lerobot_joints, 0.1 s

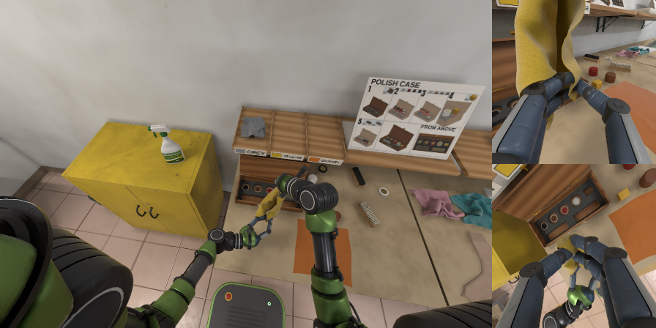R joints -16 -7 134 22 -76 133, 483 -82 1163, 40 -1 -91, -46 -86 -19, 0, tips 0 -6 146, 12 4 147, -12 3 147. L joints -16 -16 82 96 -63 -26, 427 -40 989, 77 -64 -7, -64 -76 -9, 0, tips 0 7 146, 12 -3 148, -12 -3 147. Torso joints 814. Base. Camera 105 11 1811, 59 9 -80, 14 -99 0
{"right_j1.pos": -16.1, "right_j2.pos": -6.8, "right_j3.pos": 133.6, "right_j4.pos": 21.6, "right_j5.pos": -75.8, "right_j6.pos": 133.1, "right_grip.pos": 0, "right_thumb_x.pos": 0.0, "right_thumb_y.pos": -5.6, "right_thumb_z.pos": 146.5, "right_index_x.pos": 11.5, "right_index_y.pos": 4.3, "right_index_z.pos": 147.4, "right_middle_x.pos": -11.5, "right_middle_y.pos": 3.0, "right_middle_z.pos": 147.4, "left_j1.pos": -16.4, "left_j2.pos": -16.0, "left_j3.pos": 81.5, "left_j4.pos": 95.7, "left_j5.pos": -63.3, "left_j6.pos": -25.8, "left_grip.pos": 0, "left_thumb_x.pos": 0.0, "left_thumb_y.pos": 7.1, "left_thumb_z.pos": 146.3, "left_index_x.pos": 11.5, "left_index_y.pos": -3.0, "left_index_z.pos": 147.7, "left_middle_x.pos": -11.5, "left_middle_y.pos": -2.7, "left_middle_z.pos": 147.1, "t1.pos": 814.3, "forward.pos": 0.0, "left.pos": 0.0, "turn_left.pos": 0.0}

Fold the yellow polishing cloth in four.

{"right_j1.pos": -14.9, "right_j2.pos": -8.4, "right_j3.pos": 133.1, "right_j4.pos": 25.8, "right_j5.pos": -76.3, "right_j6.pos": 121.8, "right_grip.pos": 0, "right_thumb_x.pos": 0.0, "right_thumb_y.pos": 5.9, "right_thumb_z.pos": 141.2, "right_index_x.pos": 11.5, "right_index_y.pos": -4.3, "right_index_z.pos": 143.6, "right_middle_x.pos": -11.5, "right_middle_y.pos": -5.7, "right_middle_z.pos": 143.7, "left_j1.pos": -14.9, "left_j2.pos": -19.4, "left_j3.pos": 89.1, "left_j4.pos": 87.7, "left_j5.pos": -60.5, "left_j6.pos": -20.1, "left_grip.pos": 0, "left_thumb_x.pos": 0.0, "left_thumb_y.pos": -3.7, "left_thumb_z.pos": 140.9, "left_index_x.pos": 11.5, "left_index_y.pos": 6.9, "left_index_z.pos": 143.2, "left_middle_x.pos": -11.5, "left_middle_y.pos": 5.7, "left_middle_z.pos": 143.0, "t1.pos": 814.3, "forward.pos": 0.0, "left.pos": 0.1, "turn_left.pos": 0.0}
